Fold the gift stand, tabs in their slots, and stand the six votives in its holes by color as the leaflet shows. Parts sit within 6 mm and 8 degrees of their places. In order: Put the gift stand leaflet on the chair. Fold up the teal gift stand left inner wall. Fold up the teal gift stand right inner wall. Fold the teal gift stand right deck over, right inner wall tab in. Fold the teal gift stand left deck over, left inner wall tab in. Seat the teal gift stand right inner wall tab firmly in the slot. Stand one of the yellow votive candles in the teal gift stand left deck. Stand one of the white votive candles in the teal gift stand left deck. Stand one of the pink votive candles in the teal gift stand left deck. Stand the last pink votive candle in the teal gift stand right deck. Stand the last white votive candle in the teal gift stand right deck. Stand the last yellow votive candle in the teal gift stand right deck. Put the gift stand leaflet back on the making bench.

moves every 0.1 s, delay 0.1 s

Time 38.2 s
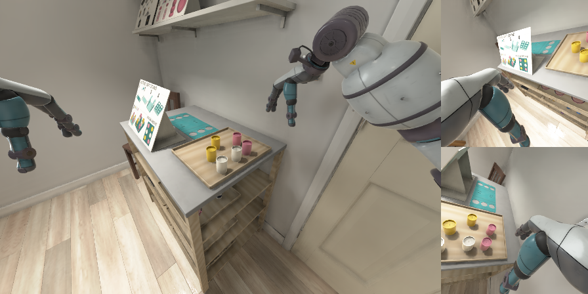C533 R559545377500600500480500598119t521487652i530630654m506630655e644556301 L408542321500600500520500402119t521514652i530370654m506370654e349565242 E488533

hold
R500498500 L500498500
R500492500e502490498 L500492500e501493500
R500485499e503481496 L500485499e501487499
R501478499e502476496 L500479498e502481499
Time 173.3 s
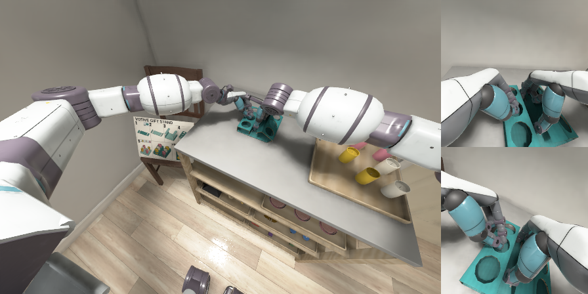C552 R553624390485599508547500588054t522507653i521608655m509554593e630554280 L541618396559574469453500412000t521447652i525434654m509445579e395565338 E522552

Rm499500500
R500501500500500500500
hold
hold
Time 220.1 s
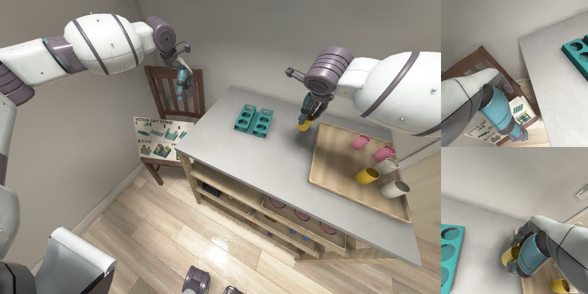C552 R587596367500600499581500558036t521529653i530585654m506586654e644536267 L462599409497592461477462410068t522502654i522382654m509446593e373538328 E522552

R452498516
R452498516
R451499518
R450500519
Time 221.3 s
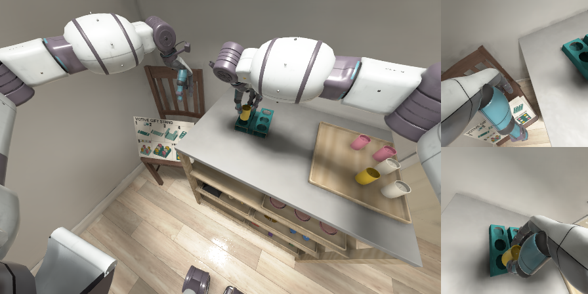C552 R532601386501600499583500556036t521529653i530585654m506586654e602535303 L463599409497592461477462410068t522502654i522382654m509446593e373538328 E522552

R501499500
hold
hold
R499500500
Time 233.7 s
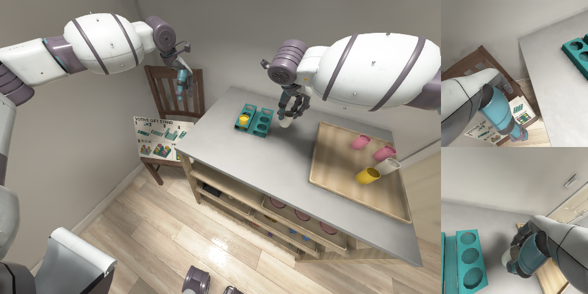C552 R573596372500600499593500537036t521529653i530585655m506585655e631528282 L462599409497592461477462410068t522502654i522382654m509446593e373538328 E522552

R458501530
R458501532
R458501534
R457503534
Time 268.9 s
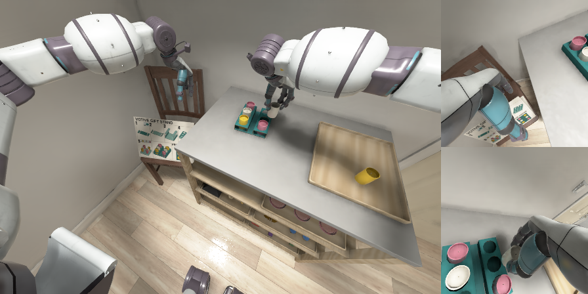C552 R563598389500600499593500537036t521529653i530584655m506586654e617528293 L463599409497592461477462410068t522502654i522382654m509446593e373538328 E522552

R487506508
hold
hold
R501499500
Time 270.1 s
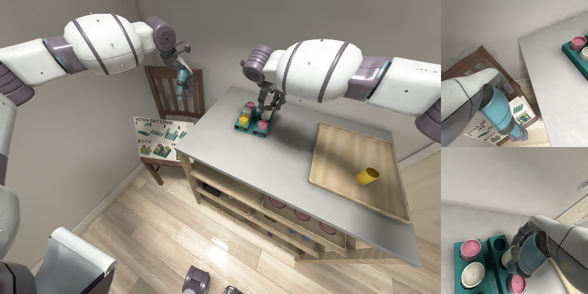C552 R560606392500600500593500537036t521529653i530584655m506586654e611533297 L462599409497592461477462410068t522502654i522382654m509446593e373538328 E522552

hold
R499505499
R498511499
R499514499
R500514500
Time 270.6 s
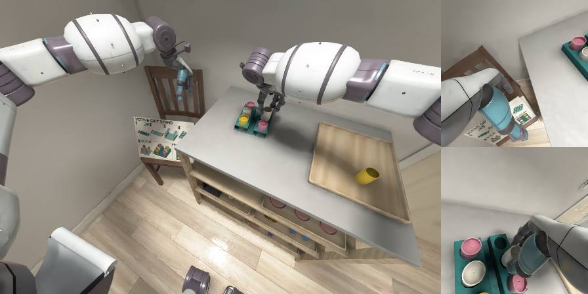C552 R560609392500600500593500537036t521529653i530584655m506586654e611535298 L462599409497592462477462410068t522502654i522382654m509446593e373538328 E522552

R500514500
R500513500t502513498
R500509500
R500505500
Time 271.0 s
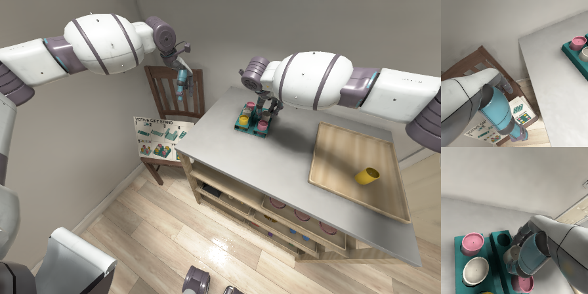C552 R560615392500600500593500537036t521529653i530584655m506585654e610538298 L462599409497592462477462410068t522502654i522382654m509446593e373538328 E522552

R500502500
hold
hold
hold
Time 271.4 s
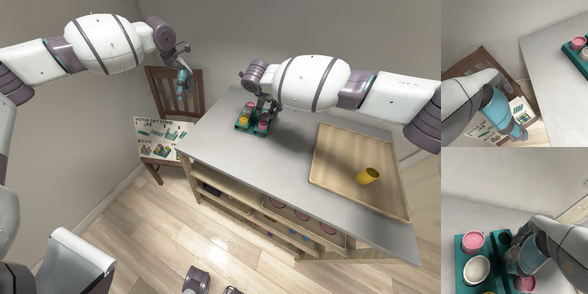C552 R560616392500600500593500537036t522529653i530584655m506585654e610538298 L462599409497592462477462410068t522502654i522382654m509446593e373538328 E522552

Rt501507499i500495499m500498499
Rt500500499i500499500m500499500
Rt500499500i500501500m500501500
hold
Rt501500500i500501500m500502500
Rt500499500i500501500
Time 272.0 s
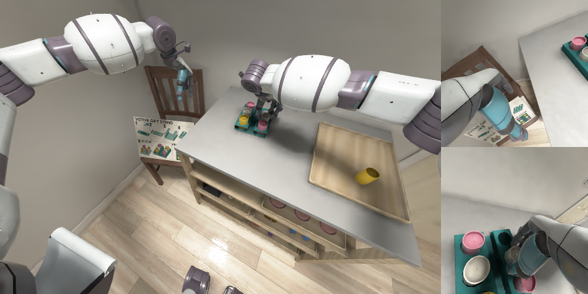C552 R560616392500600500593500537039t522526653i531586655m506587655e610538298 L462599409497592462477462410068t522502654i522382654m509446593e373538328 E522552

Rt500496500i500506500m500505500
Rt500493500i500510500m500508500
Rt500495500i499507500
Rt500498500
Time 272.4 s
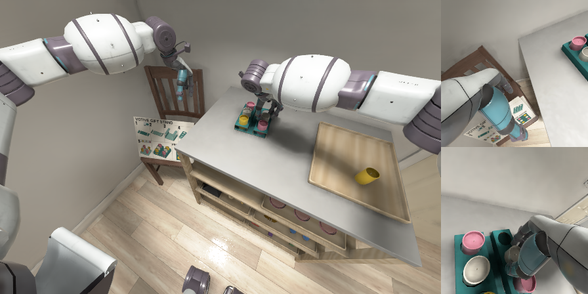C552 R560616392500600500593500537049t522523653i531592655m506592655e610538298 L462599409497592462477462410068t522502654i522382654m509446593e373538328 E522552

hold
hold
R501495500t500498500i500502500m500502500
R501484499
R506473493i500502500m500502500
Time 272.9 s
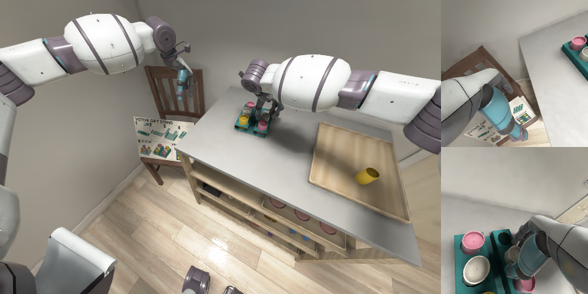C552 R560614392500600500593500537056t522520653i530596655m506596655e611536298 L462599409497592461477462410068t522502654i522382654m509446593e373538328 E522552

R515466483499500500500t500495500i500505500m500505500
R526470474t500495500i500505500m500505500
R532482468
R536494465
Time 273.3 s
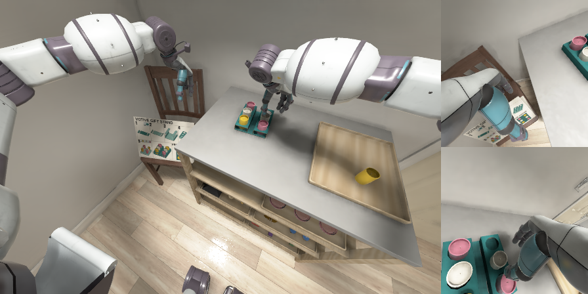C552 R568601384500600500593500537066t522515653i530601655m506601655e623530289 L463599409497592461477462410068t522502654i522382654m509446593e373538328 E522552

R537499466
R536500465
R536499464
R537498464
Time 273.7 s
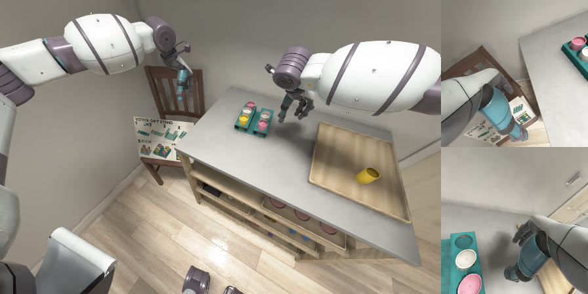C552 R581600370500600500593500537067t522514653i530601655m506602655e635529278 L462599409497592461477462410068t522502654i522382654m509446593e373538328 E522552

R538499465499501500500
R538499465
R538499464e526495458
R537499464
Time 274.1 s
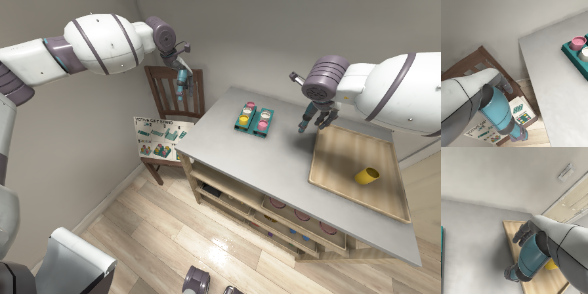C552 R598600355500600500593500537067t522514653i530601655m506602655e648528260 L462599409497592462477462410068t522502654i522382654m509446593e373538328 E522552

R537500464
R537499465
R537501464
R536501464
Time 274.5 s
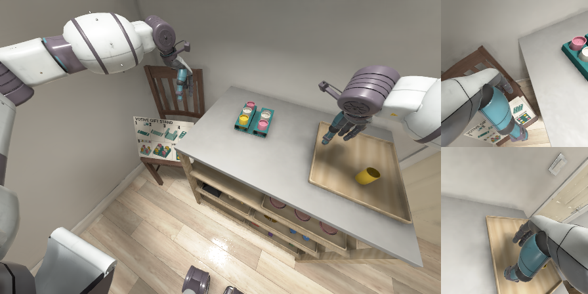C552 R614599339500600500593500537067t522514653i530601655m506602655e659527239 L462598408497592462477462410068t522502654i522382654m509446593e373538328 E522552

R535500464500501500500e514499449
R535499465e511497450
R535498466
R533499470
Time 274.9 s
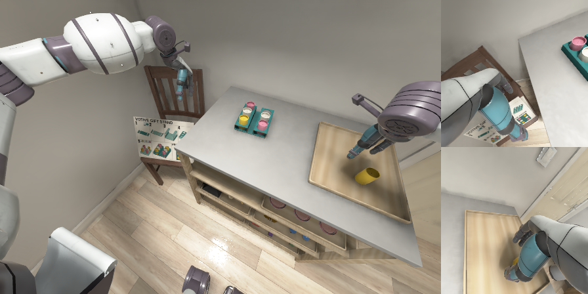C552 R629599324500600500593500536067t522514653i530601655m506602655e665527217 L462598409497592462477462410068t522502654i522382654m509446593e373538328 E522552

R527499476
R517501484
R507501493
hold
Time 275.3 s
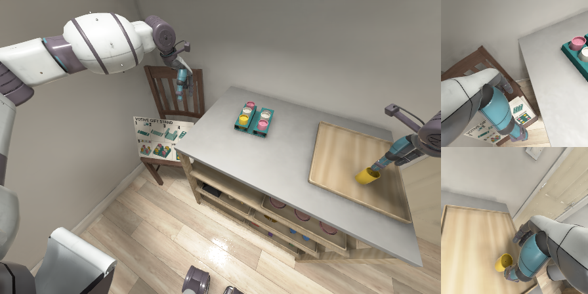C552 R641599313500600500593500536067t522514653i530601655m506602655e667529201 L462598409497592462477462410068t522502654i522382654m509446593e373538328 E522552

hold
hold
R498517500t500502500
R495534500t500506500i500497500m500498500
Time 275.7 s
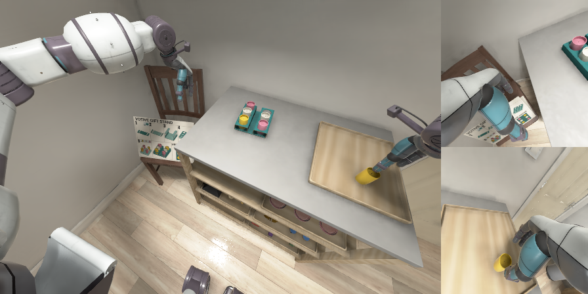C552 R641599312500600500593500536067t522514653i530601655m506602655e667529200 L462598408497592461477462410068t522502654i522382654m509446593e373538328 E522552

R496536500t500502500i500499500
R499527500t500503500i500498500e499506506
R500519499t500499500m500499500e500501502
R500512498m500499500e499502503
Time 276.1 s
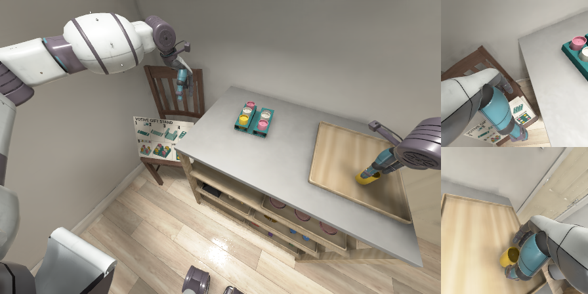C552 R640612312500600499593500536062t522518653i530600655m506600655e667533203 L462599408497592461477462410068t522502654i522382654m509446593e373538328 E522552

R500506499
R500502500
hold
Rt500501500i500498500m500498500
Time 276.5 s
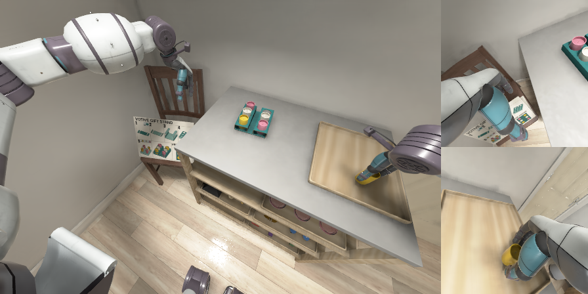C552 R640616312500600500593500536062t522517653i530599655m506600655e667533203 L462599409497592462477462410068t522502654i522382654m509446593e373538328 E522552

Rt500505500i500495500m500494500
Rt500508500i500492500m500491500
Rt500511500i500490500m500490500
Rt500511500m500494500
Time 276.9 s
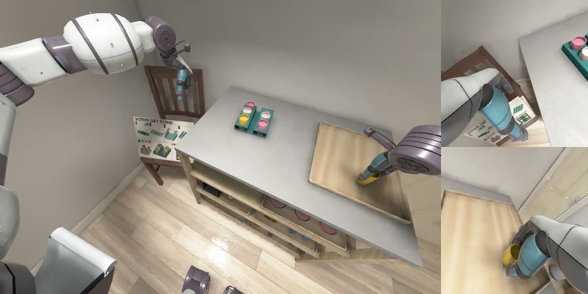C552 R640616312500600500593500536045t522525653i530591655m506590655e667533203 L462599409497592462477462410068t522502654i522382654m509446593e373538328 E522552

Rt500504500i500494500m500494500
Rt500498500i500498500m500499500
Rt500503499i500495499m500499499
Rt501510498i500493498m500498499
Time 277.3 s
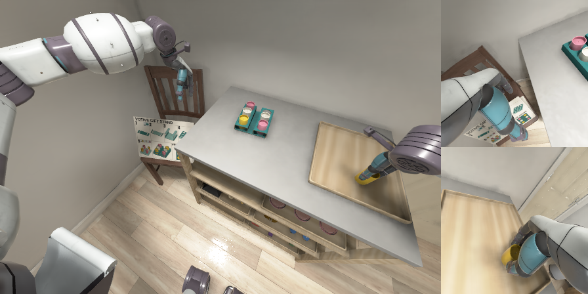C552 R640616312500600500593500536039t522528653i530587655m506587654e667533203 L462599409497592462477462410068t522502654i522382654m509446593e373538328 E522552

Rt501514497i500491498m500496499
hold
Rt501514497i500490498m500496499
hold
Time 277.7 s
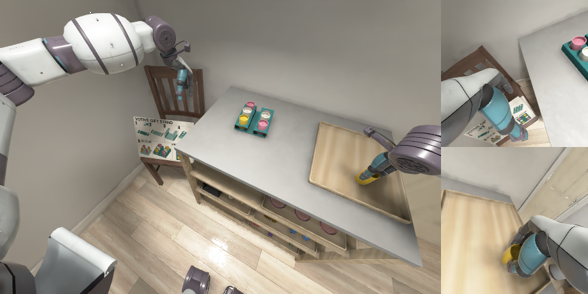C552 R640616312500600500593500536036t521530653i530586655m506585654e667533203 L462599409497592462477462410068t522502654i522382654m509446593e373538328 E522552

hold
R501489500
R502477501
R500463503
R497456506
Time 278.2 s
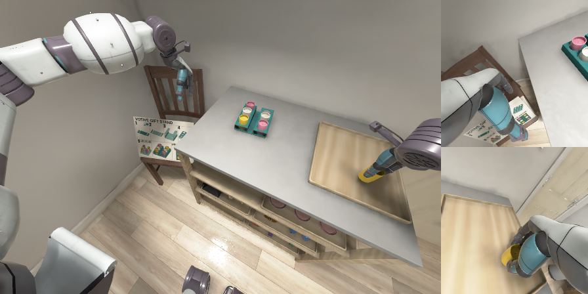C552 R640607313500600500593500536036t521530653i530586655m506585654e667531202 L462599409497592461477462410068t522502654i522382654m509446593e373538328 E522552

R485465518
R473481531e495488544
R466493540e492489556
R465498542
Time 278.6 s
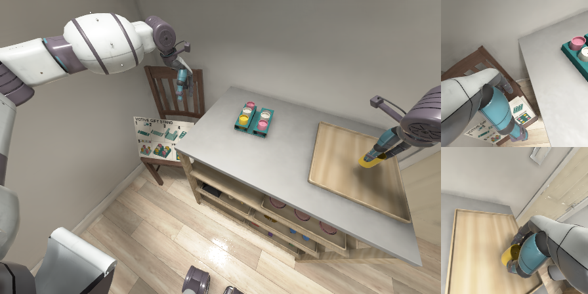C552 R630596324500600500593500536036t521530653i530586655m506585654e665526217 L462598409497592462477462410068t522502654i522382654m509446593e373538328 E522552

R465500541
R467500541
R469500541
R469501541500499500500e479497550
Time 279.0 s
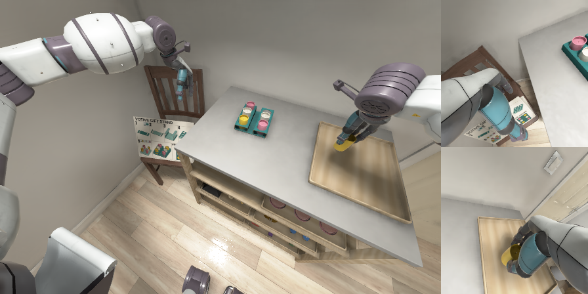C552 R616597342500600499593500536036t521530653i530586655m506585654e658526241 L462598409497592462477462410068t522502654i522382654m509446593e373538328 E522552

R467500541
R466498542
R467498541
R468498540
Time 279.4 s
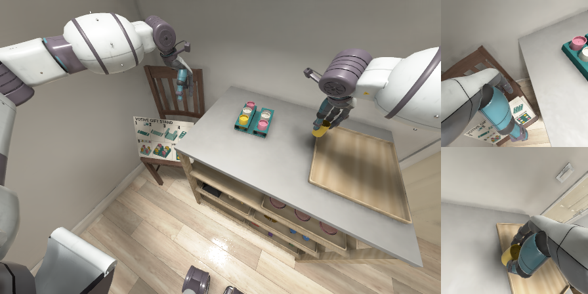C552 R602596360500600498593501537036t521530653i530586655m506585654e647525261 L462598408497592461477462410068t522502654i522382654m509446593e373538328 E522552

R467499541
R466499542
R467499541501499499500
R468498540t503513498i499490498m500495499
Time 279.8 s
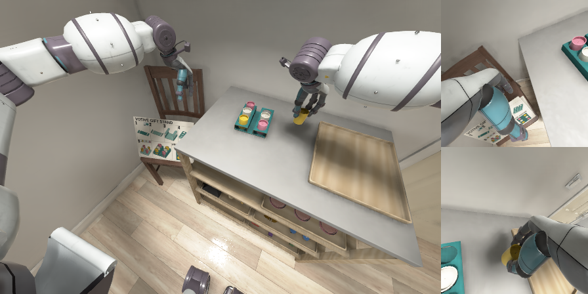C552 R587596378500600498593500537036t521530653i530586655m506585654e633526279 L462598408497592462477462410068t522502654i522382654m509446593e373538328 E522552

R468499540
R467500540
R467502539
R468504537
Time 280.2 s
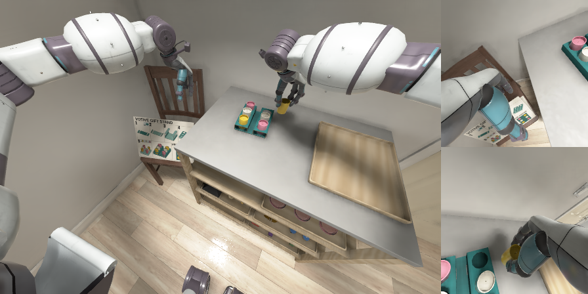C552 R573596396500600498593500537035t523529653i530586655m505584654e616528294 L462598409497592462477462410068t522502654i522382654m509446593e373538328 E522552

R474507531
R483509523t500514497
R493506512
R499502503
